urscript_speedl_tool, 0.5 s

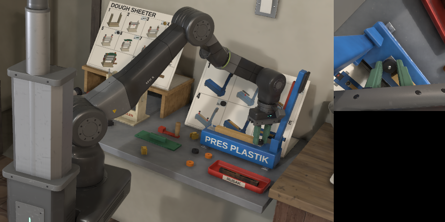R 409 785 1590, 0 100 0, -91 0 -42, 27. Base. Camera 866, 4 40 91, 100 -10 0

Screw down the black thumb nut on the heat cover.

speedl(in_tool([0.002, 0.000, 0.000, 0.00, 0.00, -0.56]), a=5)
rq_move(180)
set_base([0.000, 0.000, 0.000])
